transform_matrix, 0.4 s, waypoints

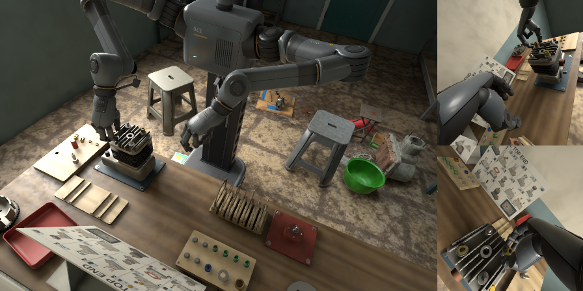R 569 -138 200, -20 -8 -98, 94 28 -21, 22, tips 17 28 124, 25 65 125, 6 66 125, -13 40 66. L 505 144 243, 0 0 -100, -83 56 0, 47, tips 17 -15 124, 26 -78 125, 6 -78 125, -13 -40 66. Base. Camera 1014 400 832, -65 -24 -72, -43 90 9
right matrix: -0.286 0.937 -0.201 0.569 0.958 0.276 -0.077 -0.138 -0.017 -0.215 -0.977 0.200; gripper: 0.022; thumb: 0.017 0.028 0.124; index: 0.025 0.065 0.125; middle: 0.006 0.066 0.125; ring: -0.013 0.040 0.066
left matrix: -0.565 -0.825 -0.003 0.505 -0.825 0.565 -0.001 0.144 0.002 0.002 -1.000 0.243; gripper: 0.047; thumb: 0.017 -0.015 0.124; index: 0.026 -0.078 0.125; middle: 0.006 -0.078 0.125; ring: -0.013 -0.040 0.066
base: 0.000 0.000 0.000

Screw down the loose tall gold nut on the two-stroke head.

right matrix: -0.860 0.499 -0.104 0.567 0.510 0.840 -0.186 -0.138 -0.006 -0.213 -0.977 0.199; gripper: 0.021; thumb: 0.017 0.027 0.124; index: 0.025 0.066 0.125; ring: -0.013 0.040 0.067
left matrix: -0.565 -0.825 -0.002 0.505 -0.825 0.565 0.000 0.144 0.002 0.002 -1.000 0.243; thumb: 0.016 -0.015 0.124; index: 0.026 -0.079 0.125; middle: 0.006 -0.079 0.125
